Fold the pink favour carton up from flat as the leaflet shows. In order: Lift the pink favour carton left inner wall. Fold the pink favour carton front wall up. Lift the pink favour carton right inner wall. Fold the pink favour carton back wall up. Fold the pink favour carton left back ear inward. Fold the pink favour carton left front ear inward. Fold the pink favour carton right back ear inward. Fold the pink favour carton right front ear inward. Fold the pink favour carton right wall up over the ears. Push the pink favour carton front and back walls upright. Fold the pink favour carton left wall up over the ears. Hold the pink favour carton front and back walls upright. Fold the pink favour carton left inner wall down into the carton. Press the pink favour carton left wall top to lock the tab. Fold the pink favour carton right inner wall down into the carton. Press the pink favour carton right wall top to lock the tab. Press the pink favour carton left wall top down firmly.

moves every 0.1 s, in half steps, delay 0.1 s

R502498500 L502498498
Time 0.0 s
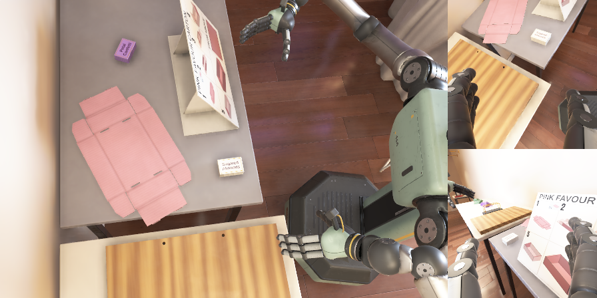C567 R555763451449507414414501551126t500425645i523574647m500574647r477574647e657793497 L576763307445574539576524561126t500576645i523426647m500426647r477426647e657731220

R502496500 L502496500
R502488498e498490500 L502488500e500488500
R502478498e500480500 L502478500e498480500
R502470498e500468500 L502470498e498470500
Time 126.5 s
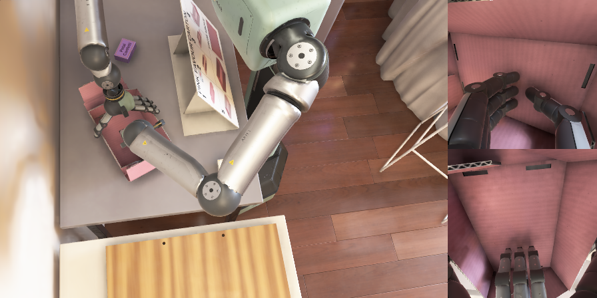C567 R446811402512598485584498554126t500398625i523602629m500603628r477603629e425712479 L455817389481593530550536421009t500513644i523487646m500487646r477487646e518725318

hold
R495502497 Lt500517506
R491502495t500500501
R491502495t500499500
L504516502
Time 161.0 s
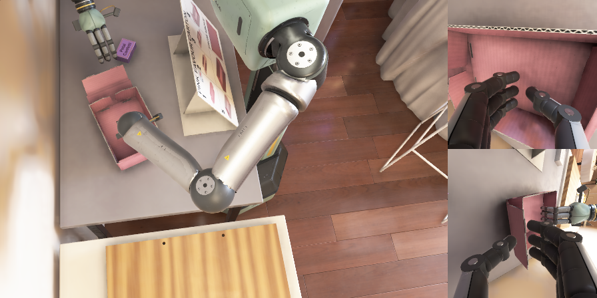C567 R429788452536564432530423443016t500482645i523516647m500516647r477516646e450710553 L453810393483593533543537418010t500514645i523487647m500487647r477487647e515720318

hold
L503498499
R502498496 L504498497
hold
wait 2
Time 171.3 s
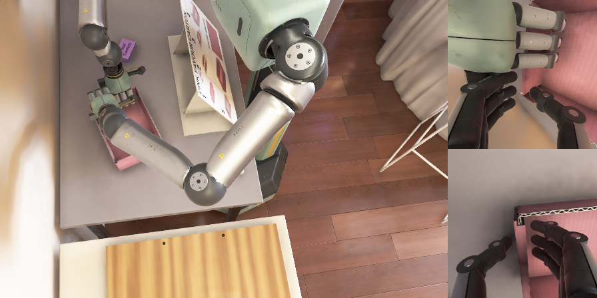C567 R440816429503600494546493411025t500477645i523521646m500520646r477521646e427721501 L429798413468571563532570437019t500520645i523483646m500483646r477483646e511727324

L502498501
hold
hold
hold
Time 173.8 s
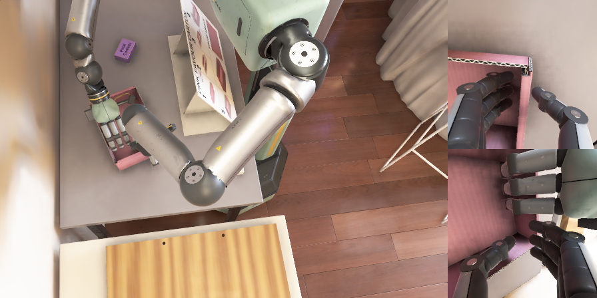C567 R446803377532572438532430436020t500480645i523518647m500518647r477518647e429727494 L468817378497600506545507411026t500523645i523479647m500479646r477479646e509713321

R519504472494502499500
hold
hold
R501498503
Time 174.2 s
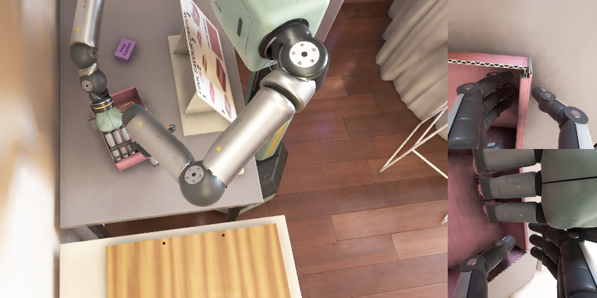C567 R447804374532570437532429437020t500480645i523518647m500518647r477518647e430729492 L468817379497600506545507411026t500523645i523479647m500479646r477479646e509713321

hold
hold
R504498502
hold
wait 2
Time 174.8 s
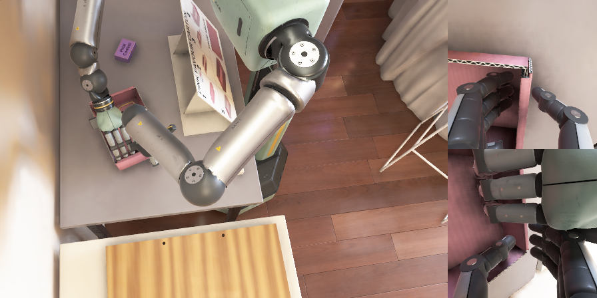C567 R447803375532570437532429437020t500480645i523518647m500518647r477518647e430729492 L468817378497600506545507411026t500523645i523479647m500479646r477479646e509713321

R500504504
R498512508
R501514507
R500512504500498500500
R501512503
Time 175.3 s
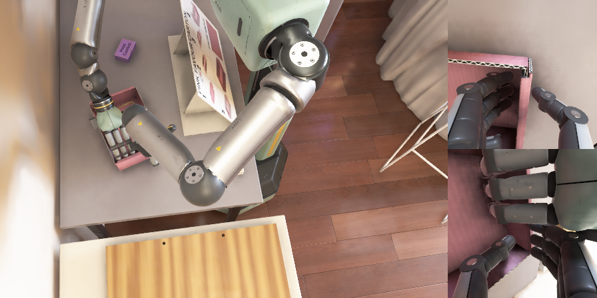C567 R447806376532570437532429437020t500480645i523518647m500518647r477518647e430731492 L468817378497600506545507411026t500523645i523479647m500479646r477479646e509713321

R501512503
R502516505e500500496
R501520507r500497499
R501524507r500495499
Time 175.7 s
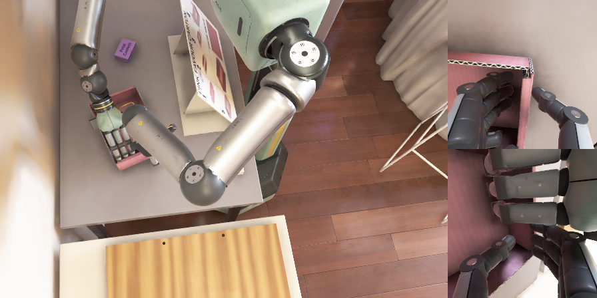C567 R447807376533570436532428438022t500480645i523520647m500521647r477522648e430730492 L468817379497600506545507411026t500523645i523479647m500479646r477479646e509713321

R501528507i500496500m500496499r500493499
R501532507i500495499r500491498
R500534509i500492499m500492498r500488497
R500536509i500490498m500490498r500486497
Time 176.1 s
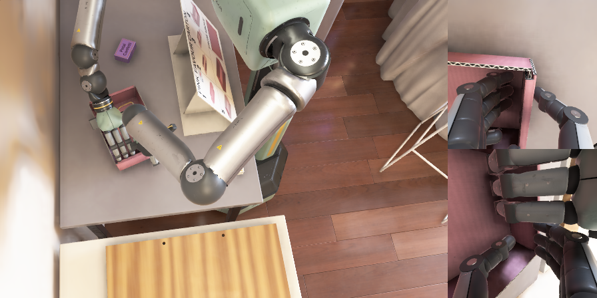C567 R446808376534568435532427440027t500480645i523525648m500525648r477527648e431731493 L468817379497600506545507411026t500523645i523479647m500479646r477479646e509713321

R500536509i500488498m500488497r500484496
R500536509i500487497m500487496r500482495
R501536507i500485497m500485496r500480495 L499500497
Ri500484496m500484496r500478494
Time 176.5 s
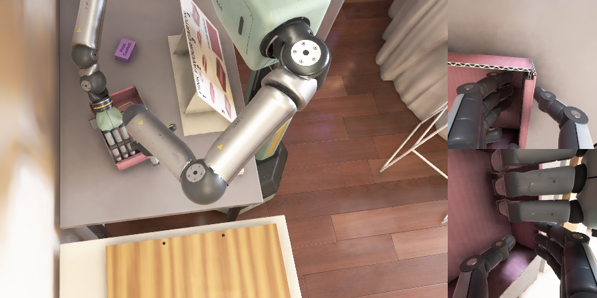C567 R446809377534567434532426441027t500480645i523525648m500525648r477527648e431732493 L468817379497600506545507411026t500523645i523479647m500479646r477479646e509713321

Ri500483495m500483495r500477493
Ri500482495m500482495r500476493
Ri500482495m500482495r500475493
Ri500482495m500482494r500475492
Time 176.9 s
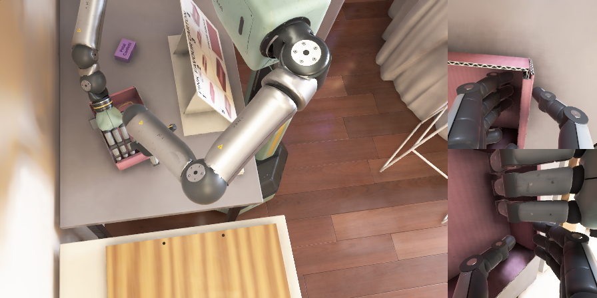C567 R446808376534566434532425442024t500480645i523522647m500522647r477524647e431732493 L468817379497600506545507411026t500523645i523479647m500479646r477479646e509713321

Ri500482495r500475492
Ri500482495m500483495r500475492
Rm500494499r500474492
Ri500481494m500508503r500473491
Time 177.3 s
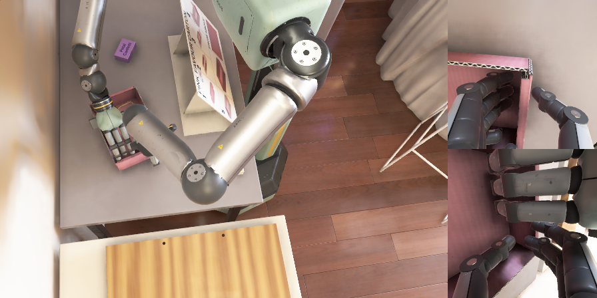C567 R446808376534566433532425442008t500480645i523521647m500506643r477523647e431732493 L468817379497600506545507411026t500523645i523479647m500479646r477479646e509713321

R502530505i500480494m500511504
R504516500i500479494m500509503r500471490
R505504494
R505498494i500483494r500474490
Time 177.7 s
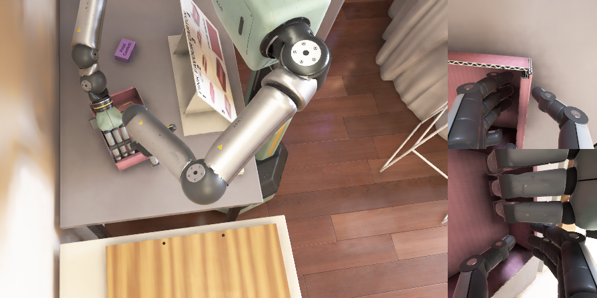C567 R447807375534568434532426440018t500480645i523515646m500516646r477517646e430731492 L468817378497600506545507411026t500523645i523479647m500479646r477479646e509713321

R504490497i500499500m500503501
R502480501i500512504r500480491
R499462506i500515504r500508503
R496454516t500502500i500509503m500499500r500517508
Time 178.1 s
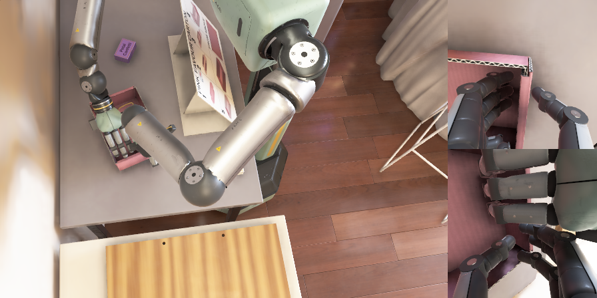C567 R447804375533570437532429438020t500480645i523510645m500518647r477496638e429729492 L467817378497600506545507411026t500523645i523479647m500479646r477479646e509713321

R494458529504500502500t500498500i500507502m500502500r500522508
R491468538505500503500t500501500i500502501m500499500r500512504
R487470550507500504500t500497500i500504500m500503500r500509501e491466534
R485464558509500505500t500501500i500500499m500499500r500502501
